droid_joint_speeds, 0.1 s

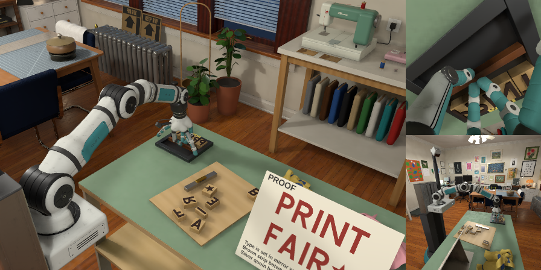R joints -12 65 52 -1 58 13, 780 147 28, 7 0 -100, 100 -1 7, 10, tips 0 -10 147, 111 -36 129, 8 12 148, -7 12 148, -111 -36 129. Torso joints 654. Base. Camera -298 -827 1044, 65 52 -56, 63 -78 1

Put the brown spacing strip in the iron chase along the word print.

[0.00, 0.00, 0.00, 0.00, 0.00, 0.00, 0.97, 0.000, -0.234, 0.111, 0.000, 0.000, 0.000, 0.068, 0.159, 0.060, -0.073, 0.160, 0.061, 0.000, 0.000, 0.000, 0.000, 0.000, 0.000, 0.00]
